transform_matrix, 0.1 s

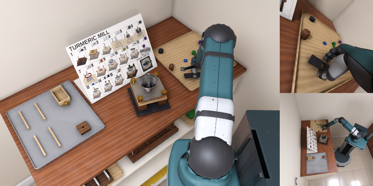R -34 -645 26, -7 0 -100, -6 -100 0, 43, tips 15 18 124, 23 75 125, 7 76 126. Base. Camera 223 281 1029, 2 -62 -78, -100 -2 -1
matrix: 0.995 -0.062 -0.075 -0.034 -0.062 -0.998 0.002 -0.645 -0.075 0.002 -0.997 0.026; gripper: 0.043; thumb: 0.015 0.018 0.124; index: 0.023 0.075 0.125; middle: 0.007 0.076 0.126
base: 0.000 0.000 0.000

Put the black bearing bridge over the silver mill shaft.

matrix: 0.995 -0.063 -0.075 -0.034 -0.063 -0.998 0.002 -0.645 -0.075 0.002 -0.997 0.022; middle: 0.007 0.077 0.125
